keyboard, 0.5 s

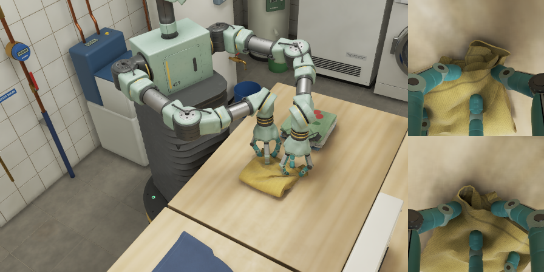R 135 1081 1101, 3 99 -15, 82 -11 -56, 41, tips 0 -28 146, 25 15 146, -25 14 147. L 221 1080 1021, -9 99 -10, 84 2 -54, 41, tips 0 29 147, 25 -14 147, -25 -14 147. Base. Camera 1900, -6 65 75, 100 9 0

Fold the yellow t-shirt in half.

R> f1 i2 x9 thumb 0 5 1 index -4 -2 0 middle 5 -4 0 L> f2 i1 l1 x8 thumb 0 -5 0 index -5 2 0 middle 4 2 -1
